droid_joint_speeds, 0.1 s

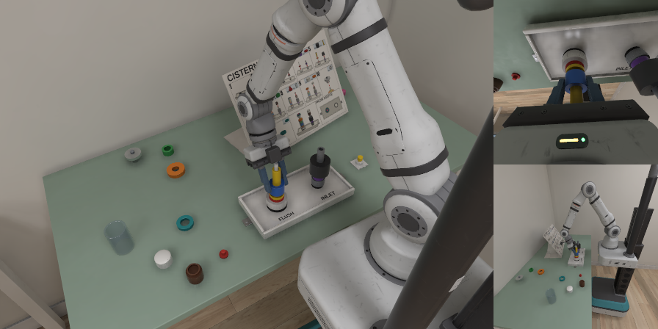R joints -18 31 122 8 52 9, 383 131 899, -42 -2 -91, 5 -100 0, 41. Torso joints 520. Base. Camera -195 442 1627, 66 -27 -70, -43 -90 -7

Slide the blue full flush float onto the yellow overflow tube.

[0.00, 0.06, -0.02, 0.01, -0.04, 0.00, 0.99, 0.000, 0.000, 0.000, 0.00]
